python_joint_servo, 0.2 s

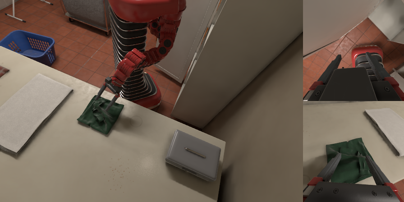R joints 113 18 29 21 26 -33 -158, -445 -552 977, -68 -28 -68, -39 92 0, 80. L joints -6 4 -33 36 -87 -39 -50, 406 169 697, 0 0 -100, 0 -100 0, 80. Torso joints 566. Camera -451 -1032 1750, 29 45 -84, 92 -38 12
right.servo_j([1.976, 0.321, 0.512, 0.370, 0.457, -0.583, -2.763])
right.gripper.move(0.080)
left.servo_j([-0.110, 0.077, -0.576, 0.627, -1.517, -0.681, -0.865])
left.gripper.move(0.080)
torso.move(0.566)

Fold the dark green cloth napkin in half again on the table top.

right.servo_j([1.962, 0.327, 0.503, 0.352, 0.441, -0.561, -2.815])
right.gripper.move(0.040)
